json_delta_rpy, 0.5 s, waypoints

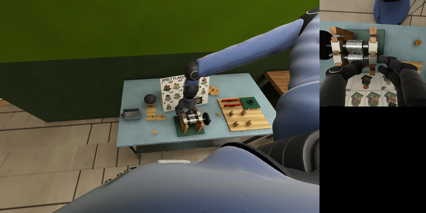R 499 -278 166, -1 -4 -100, 12 99 -4, 29, tips 0 -26 176, 15 25 179, -15 25 178. Base. Camera 125 -22 903, 53 -11 -84, -20 -98 0

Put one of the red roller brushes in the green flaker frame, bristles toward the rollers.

{"arm": {"position": {"x": 1.3, "y": -8.7, "z": 55.4}, "rotation": {"roll": 0.2, "pitch": -0.1, "yaw": -1.5}, "thumb": {"thumb_x": 0.0, "thumb_y": -0.1, "thumb_z": 0.0}, "index": {"index_x": 0.0, "index_y": 0.1, "index_z": -0.1}, "middle": {"middle_x": 0.0, "middle_y": -0.7, "middle_z": -0.1}}, "base": {"forward": 0.1, "left": 0.0, "turn_left": 0.0}}
